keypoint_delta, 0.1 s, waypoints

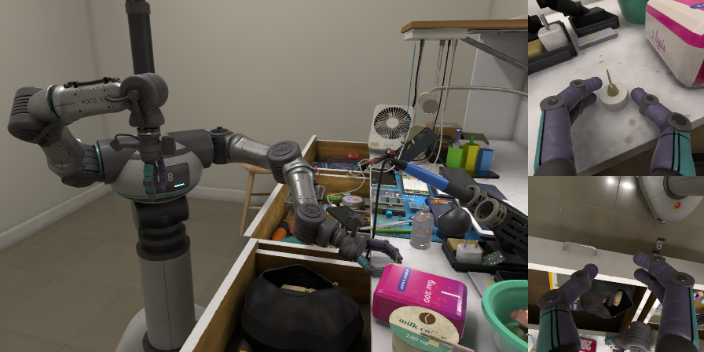R -195 238 615, 0 100 1, -3 -1 100, 29, tips 0 -21 96, 8 19 97, -8 20 96. L 230 367 574, 82 24 -52, -57 25 -79, 25, tips 0 18 96, 8 -16 96, -8 -21 97. Camera 1137, 0 32 95, 100 0 0

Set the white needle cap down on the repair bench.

R500500500500500504500500495t500500500i500500500m500500500 L500501501484507480512495516t500517499i500491501m500494500
